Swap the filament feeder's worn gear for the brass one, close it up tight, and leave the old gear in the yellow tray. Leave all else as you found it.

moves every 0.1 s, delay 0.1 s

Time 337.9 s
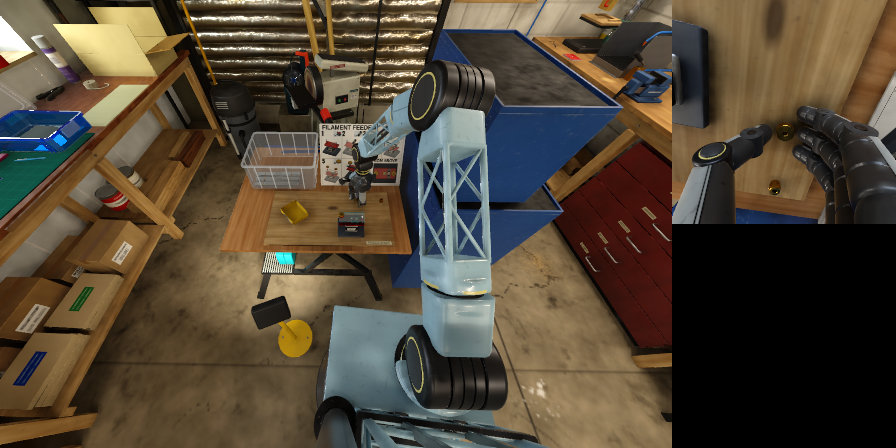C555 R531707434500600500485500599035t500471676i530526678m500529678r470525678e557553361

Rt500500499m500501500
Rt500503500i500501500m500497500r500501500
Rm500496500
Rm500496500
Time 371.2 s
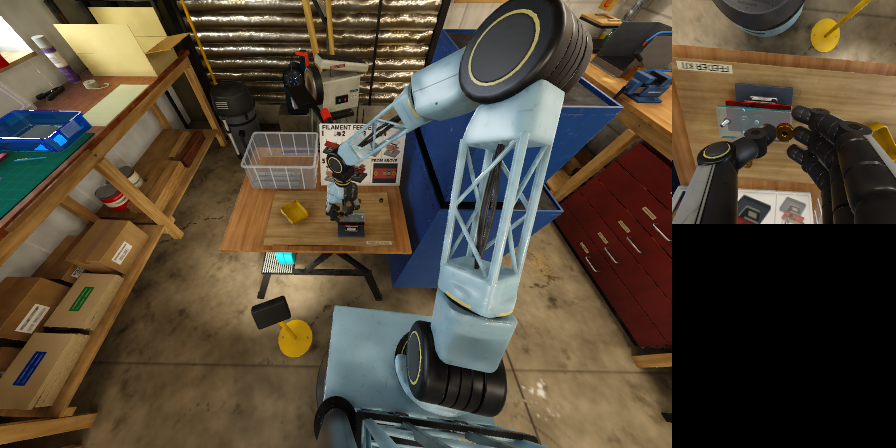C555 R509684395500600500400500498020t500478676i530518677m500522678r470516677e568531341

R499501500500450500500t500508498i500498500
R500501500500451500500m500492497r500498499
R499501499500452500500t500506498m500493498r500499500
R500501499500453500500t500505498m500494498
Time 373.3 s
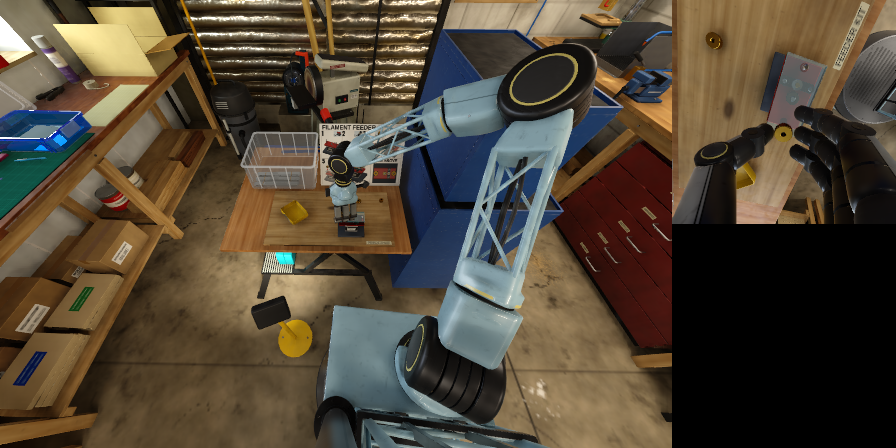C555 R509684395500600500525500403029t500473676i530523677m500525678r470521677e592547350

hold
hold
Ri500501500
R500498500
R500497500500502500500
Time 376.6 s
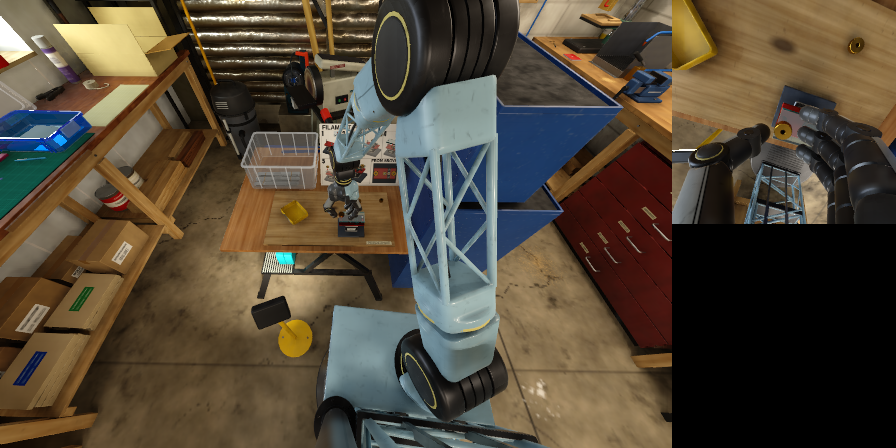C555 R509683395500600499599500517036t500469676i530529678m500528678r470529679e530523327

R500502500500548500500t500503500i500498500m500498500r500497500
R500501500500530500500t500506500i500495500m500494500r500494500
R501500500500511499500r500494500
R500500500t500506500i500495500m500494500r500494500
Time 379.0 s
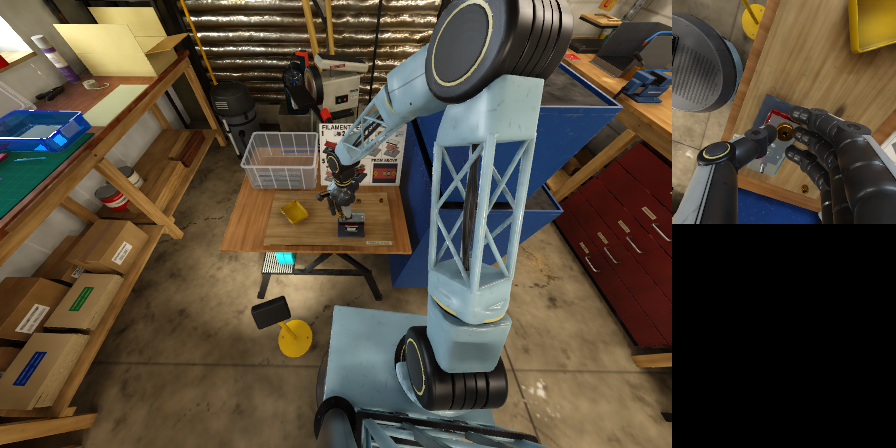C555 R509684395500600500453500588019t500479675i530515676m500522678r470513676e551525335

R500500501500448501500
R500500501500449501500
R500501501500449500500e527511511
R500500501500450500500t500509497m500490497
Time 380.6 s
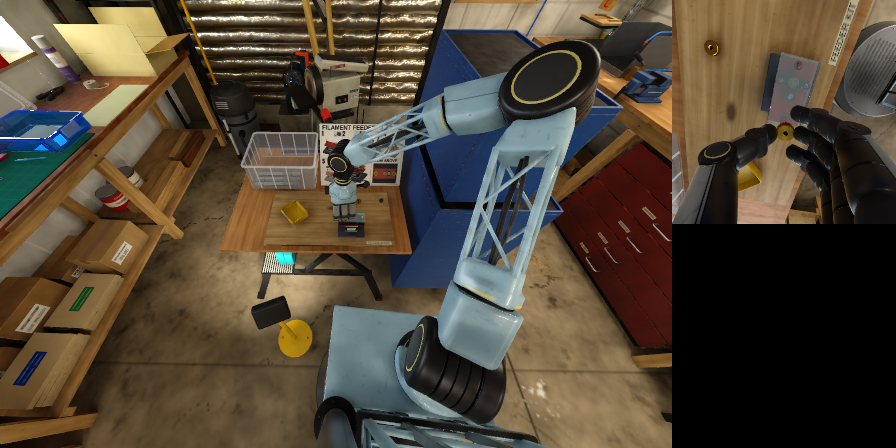C555 R509682395500600500517500401020t500480675i530517677m500523679r470514676e591545350

R500493500i500501501m500493498r500501501
R500492500t500502499r500501500
R500492501i500501500r500501500
R499494500i500501500
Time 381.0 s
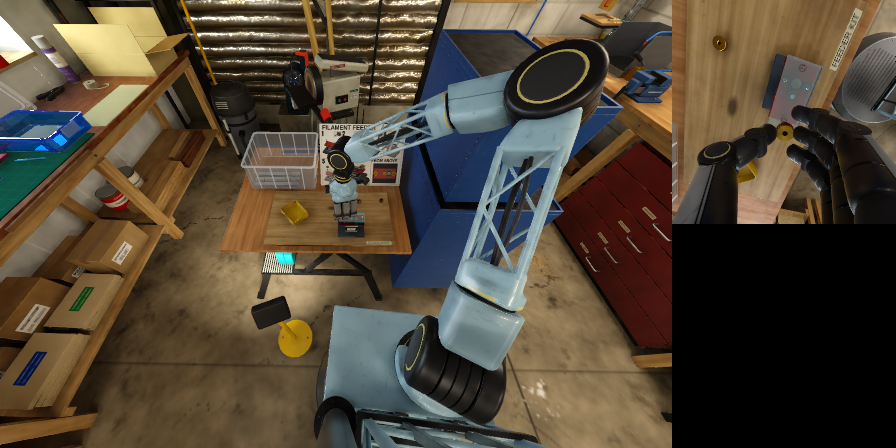C555 R509679395500600500525500403020t500478676i530518678m500522678r470516677e593545348

R500497500m500493498
Rt500505499
Ri500499500m500492498r500499500
Rt500506499
R500499501500501500500
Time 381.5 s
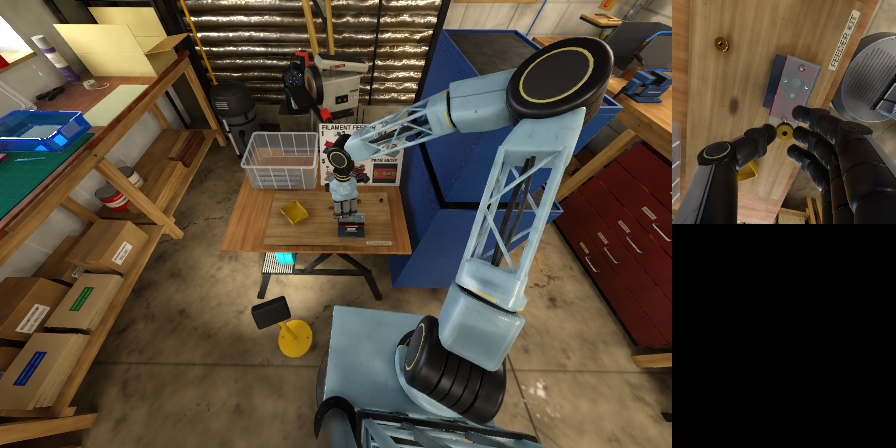C555 R509678395500600500525500403020t500478676i530519677m500522678r470516677e593544348

R500494504500506500500t500504499m500494498r500501500
R501491511500513500500t500503499i500501500
R503500528500521500500t500502499i500502500m500495498e494506507
R506513546500528500500r500501500e491518518
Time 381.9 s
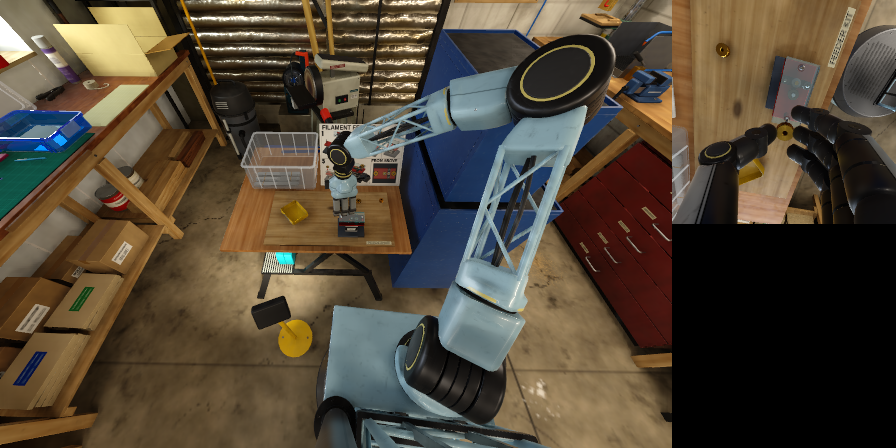C555 R509676398500600500515500401020t500479676i530518677m500522679r470516677e592543347

R508523555500530500500t500502499m500496499e488525524
R508524555500530500500t500502499e486526525
R508526551501531500500t500504499m500495499e484526524
R507531546501531500500i500499500m500494498r500499500e483526523
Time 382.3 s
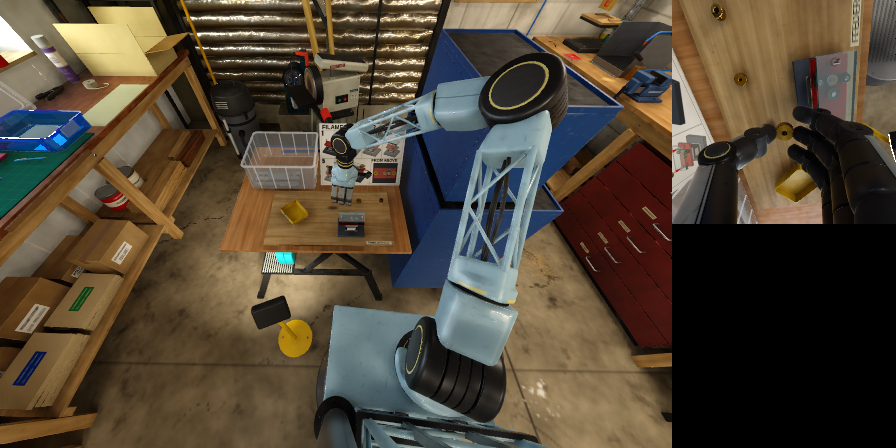C555 R512683419500600499473499404021t500478676i530519677m500522679r470517677e587552357

R504537533501529500500t500505498e483525520
R503541521502527499500e483523517
R502536509502519499500t500504499e488517512
R500526503501509500500t500503499r500501500e492511508
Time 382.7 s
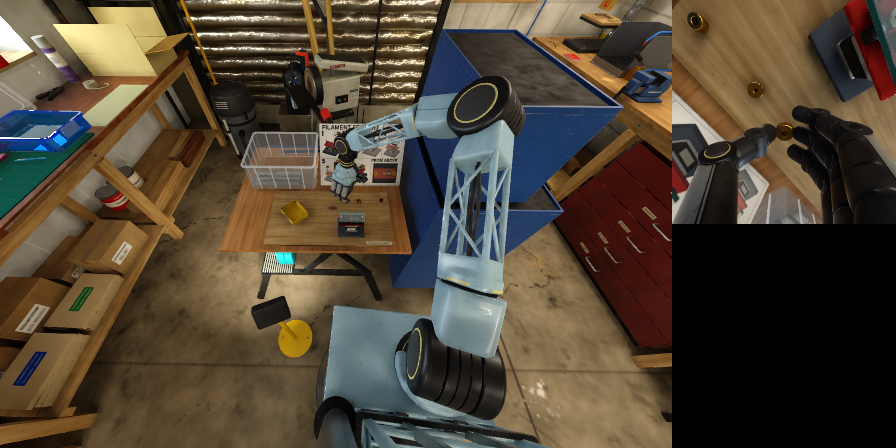C555 R514699434500600499434499424020t500478676i530519677m500522679r470516677e580564366

R500516500501503500500e496506504
R499509500
R500505499t500503499i500501500
R500503499t500502499m500496499
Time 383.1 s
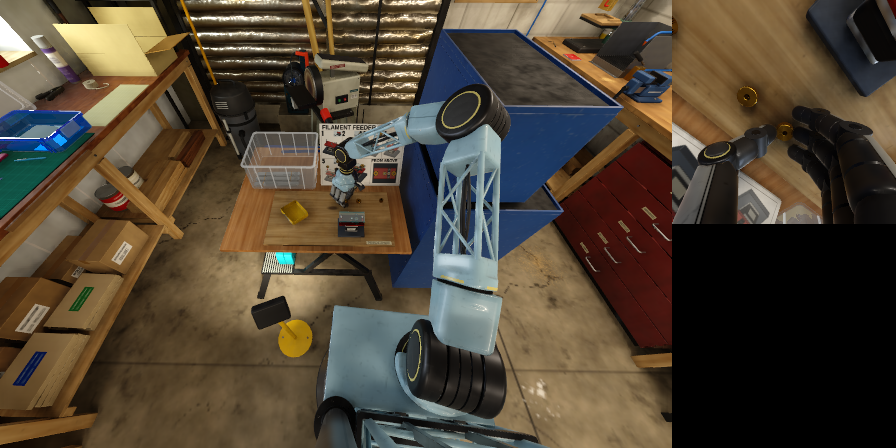C555 R514707435500600499428500430020t500478676i530519677m500522679r470517677e578568368

Rt500501500i500500501m500499500
Rt500499500i500499500m500501500
Ri500501500r500501500
Rt500499500m500501500
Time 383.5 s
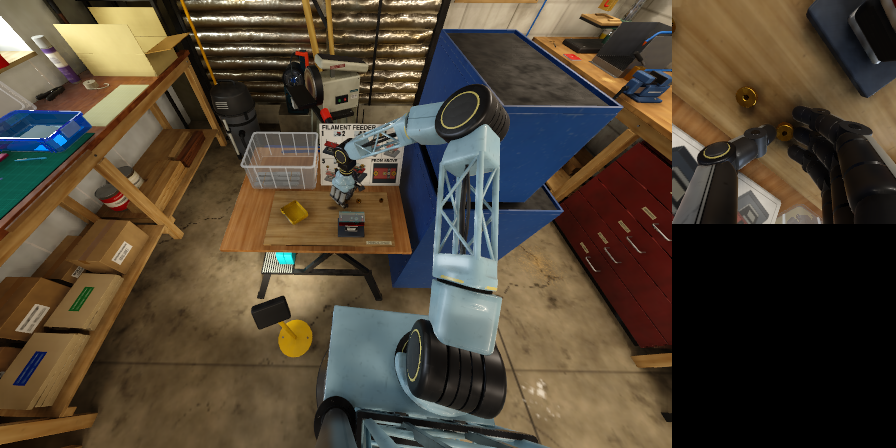C555 R514707435500600500428500430021t500478676i530519678m500522679r470517677e578568368

Rt500498500i500502500m500501500r500502500
Rt500496500i500504500m500504500r500504500
Rt500491500i500507500m500508500r500509500
Rt500490500i500507500m500509500r500509500
Rt500490500m500508500
Rt500493500m500506500r500503501
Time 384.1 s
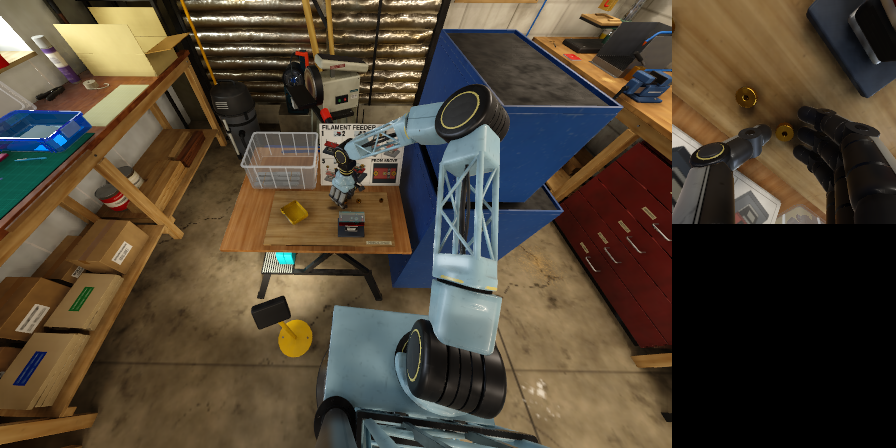C555 R514707435500600500428500430034t500471676i530526678m500528678r470525677e578568368

hold
Rt500498500m500502500
Rt500505499i500498500m500497500r500499500
Rt500510498i500496499m500494499r500497499
Rt500513497i500495499m500493499r500495499
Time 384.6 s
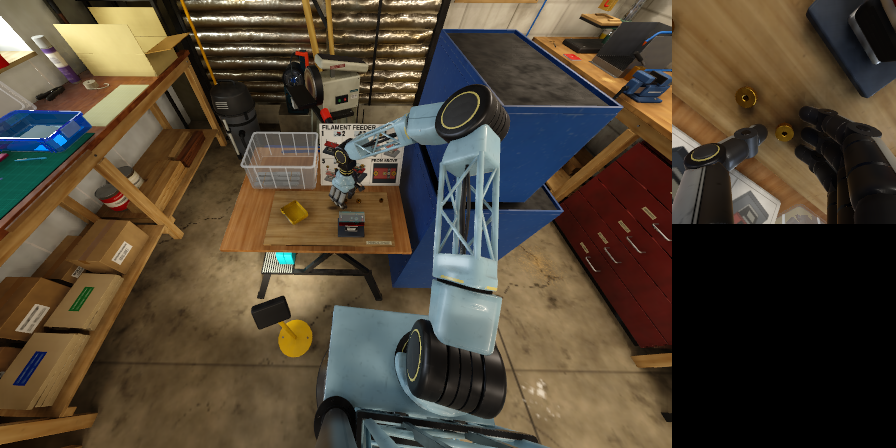C555 R514708435500600500428500430041t500467675i530527678m500532678r470527678e578568368

Rt500510498i500496499m500494499r500495499
R500499500t500496502i500504501m500500501r500504501
R500492500
R500483501500499500500r500505501
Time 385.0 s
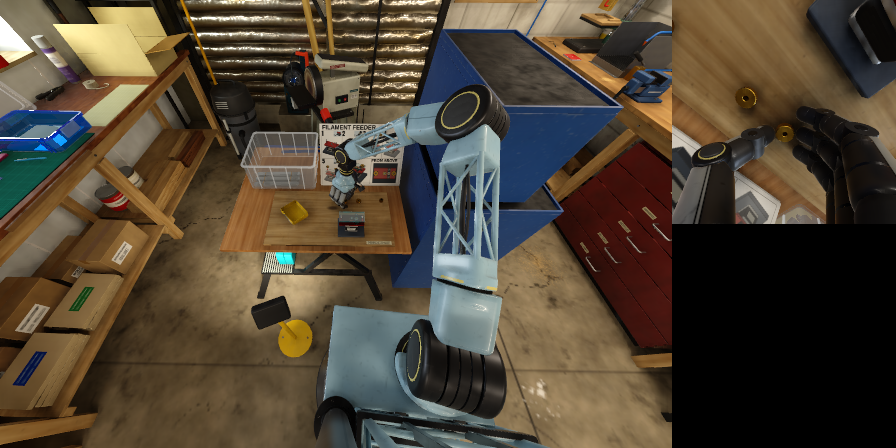C555 R514707434500600500428500430030t500474674i530525677m500527678r470526678e578568368

R501469500500494500500t500493500i500505500m500505500r500505500
R501457497500488500500t500492500i500508500m500508500r500507500
R502450486500481500500t500490500i500510500m500510500r500510500
R503450474500476500500t500489500i500511500m500511500r500511500
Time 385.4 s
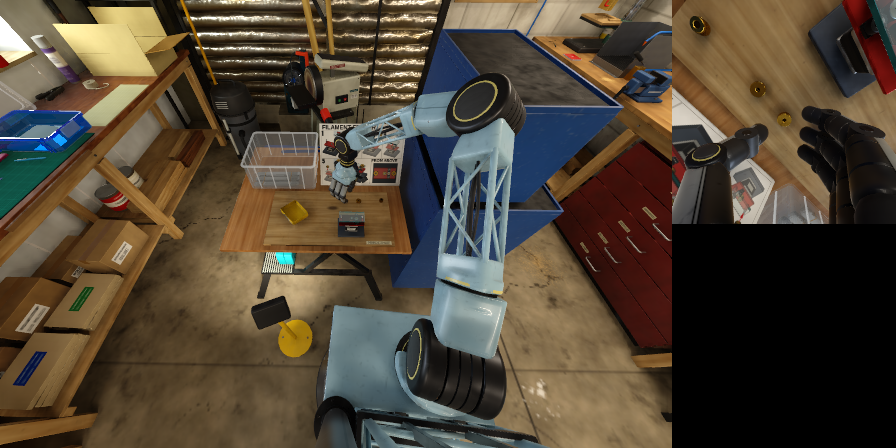C555 R514695434500600500435500424042t500467676i530531678m500532678r470531678e580562364

R506461460499475500500t500491500i500509500m500508500r500509500e524469472
R508473449499476500500m500505500e525472471
R510485444499477500500e523474471
R511491443499479500500t500498500i500501500e520477472
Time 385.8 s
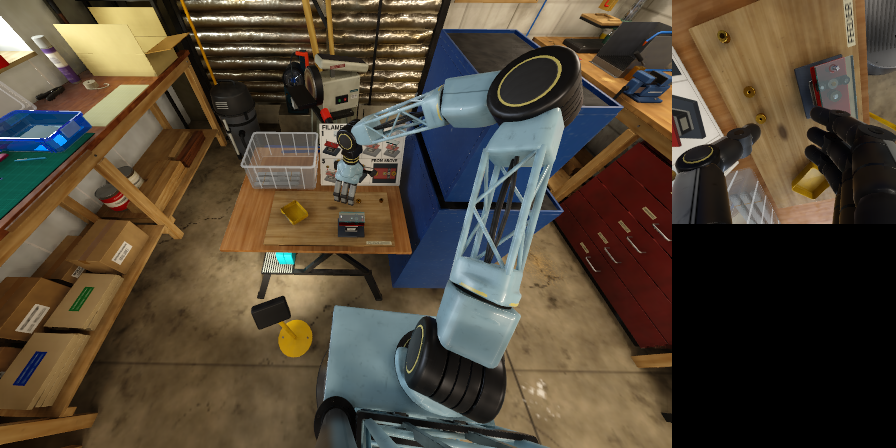C555 R517678415500600501470501405063t500456676i530543678m500542678r470543678e589548352

R509499451499481500500e517484479
R507505462499484500500
R503510478498489500500
R500510491498494500500
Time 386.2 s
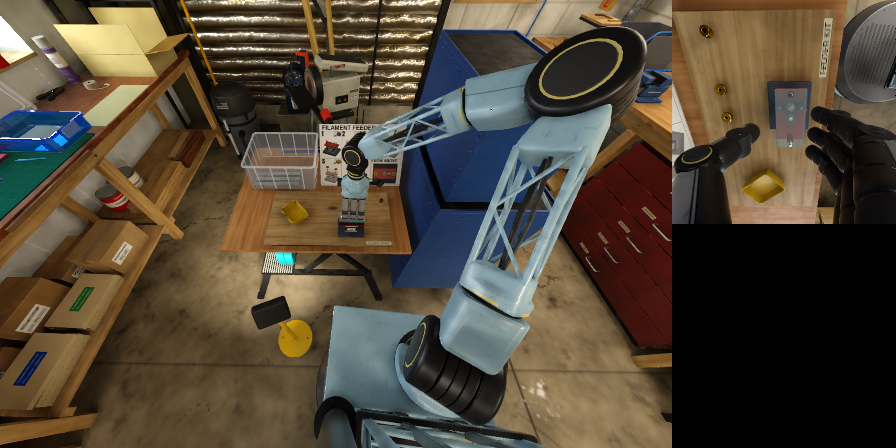C555 R521678397500600501495501400064t500455676i530543678m500543678r470543678e596540342

R499507498499497500500
hold
hold
hold
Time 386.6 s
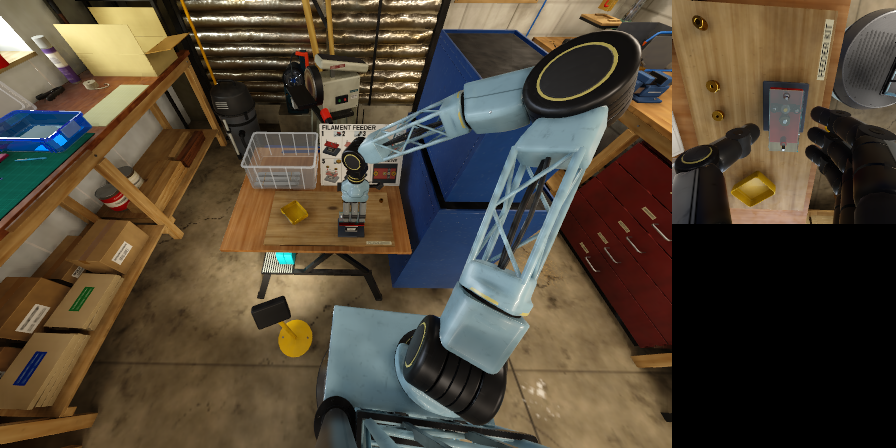C555 R521680396500600500500500400065t500455676i530543678m500543678r470543678e597541344

R501504499
R500507499
R500510499
R499511499
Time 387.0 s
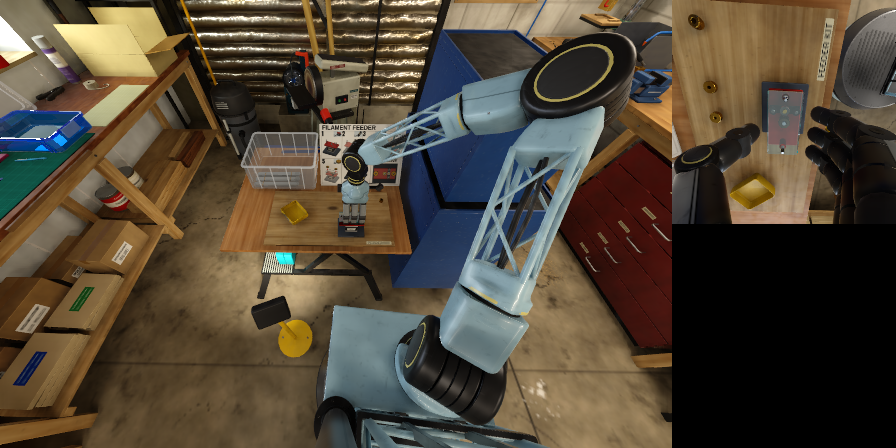C555 R521682395500600500500500400065t500455676i530543678m500543678r470543678e597542344

R499510498
R500509499
R501507500
R500506501
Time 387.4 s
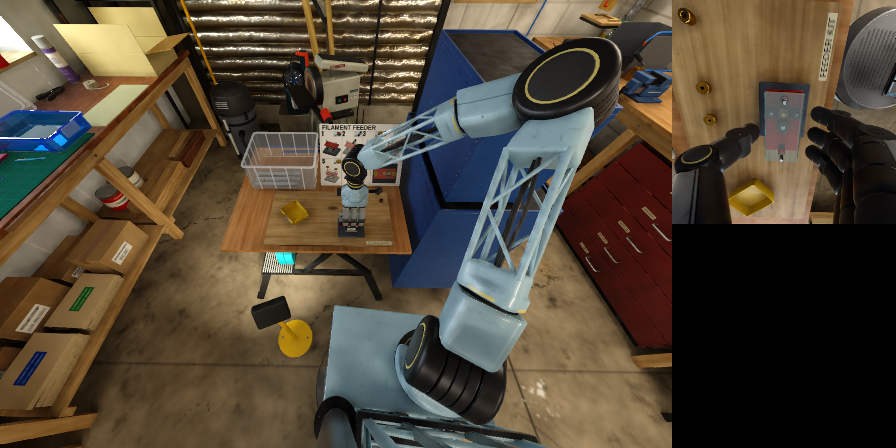C555 R521687395500600500499500400065t500455676i530543678m500543678r470543678e596544346

R499504501
R499503500t500502500i500498500m500498500r500498500
Rt500505500i500495500m500495500r500495500
Rt500508500i500492500m500491500r500491500
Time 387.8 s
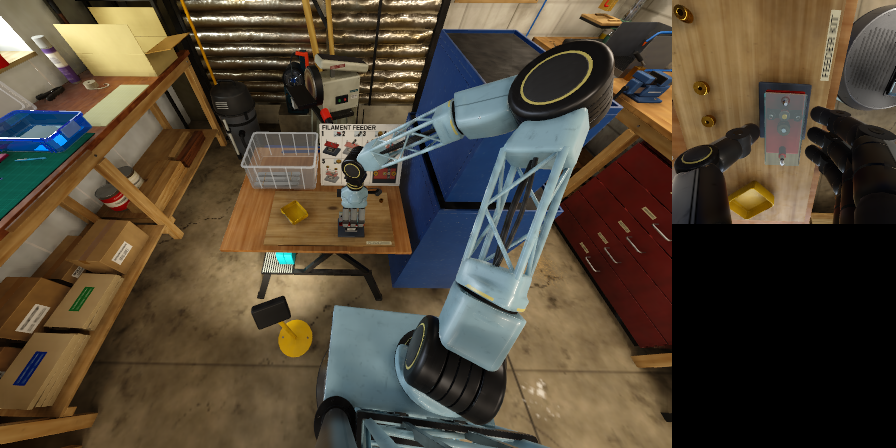C555 R520688395500600500500500400064t500455676i530543678m500543678r470543678e595545347

Rt500505500i500495500m500495500r500495500
Rt500505500i500495500m500495500r500495500
Rt500505500i500495500m500496500r500496500
Rt500506499i500497499m500496499r500496499
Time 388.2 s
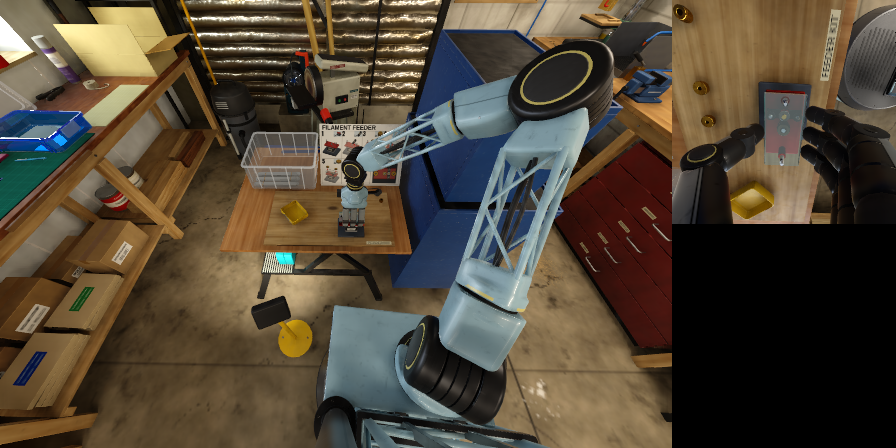C555 R520688395500600500500500400050t500462676i530536678m500535678r470535678e595545347

Rt500519495i500491498m500490498r500490498
Rt500530490i500485497m500484496r500484496
R501498500t500528491i500487497m500485496r500486496
R501496500t500526492i500486497r500485497
R500493499t500522493i500487497m500486497r500487497
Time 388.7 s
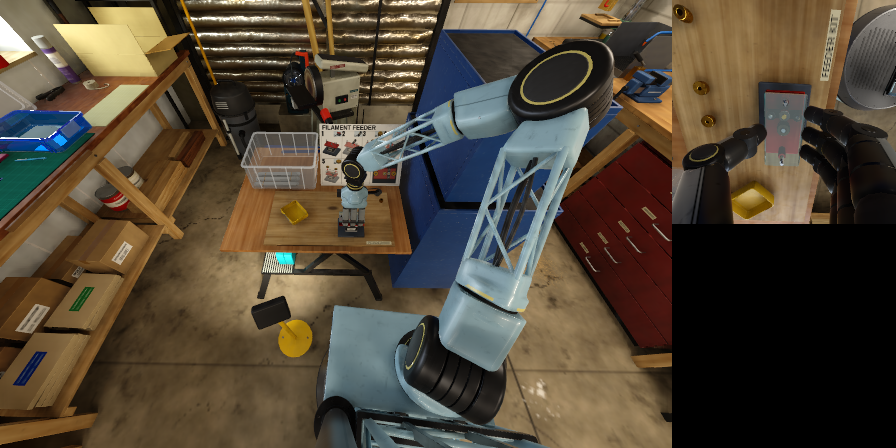C555 R520688395500600500500500400046t500465675i530534678m500534678r470534678e595545347

R500491499t500521494i500488497m500487497r500488497
R500489500t500519495i500489498m500488498r500489498
R500488500t500518495i500490498m500489498
R500488501r500490498
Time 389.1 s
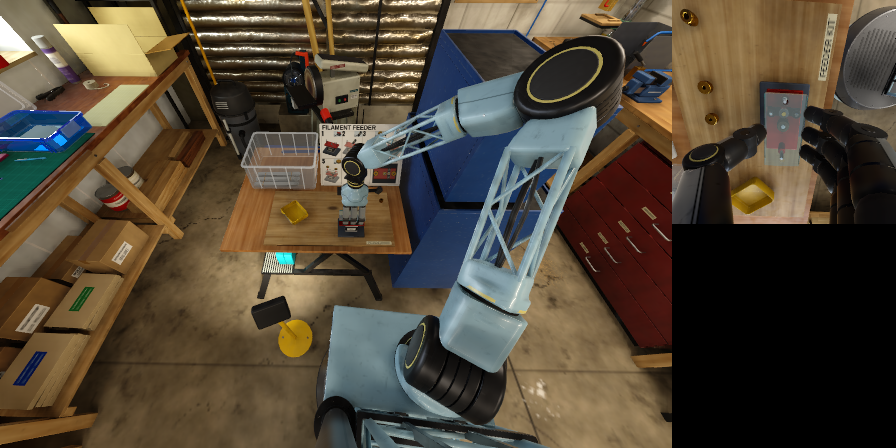C555 R520685395500600500500500400046t500464675i530534678m500534678r470534678e596543345

R500490501t500517496i500491498
R500494500t500516496m500490498
Rr500491498
Rt500515496i500492498
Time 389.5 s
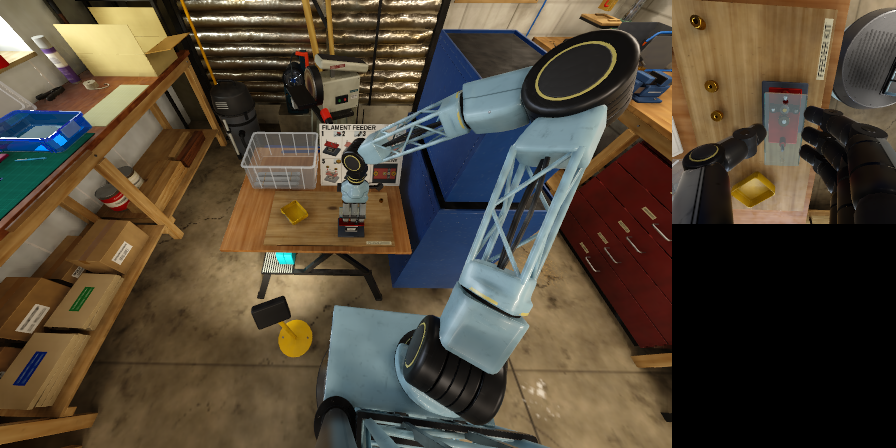C555 R520681395500600500500500400047t500464675i530534678m500534678r470534678e596541343

hold
R500499500500502500500
R500494502500513500500
R500490506500526500500e492490493
R500491512500536500500
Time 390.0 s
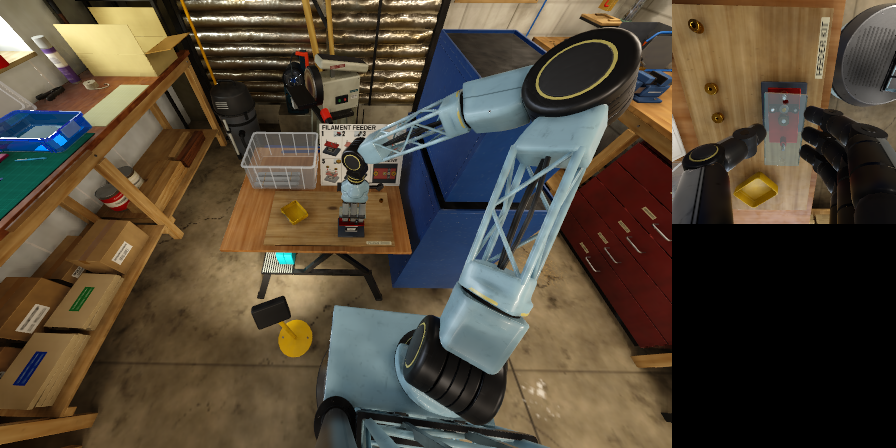C555 R520680395500600500492500400047t500464675i530534678m500534678r470534678e595539342

R501497518500542500500
R501503524500544500500
R501507527500544500500
R502509528500545500500
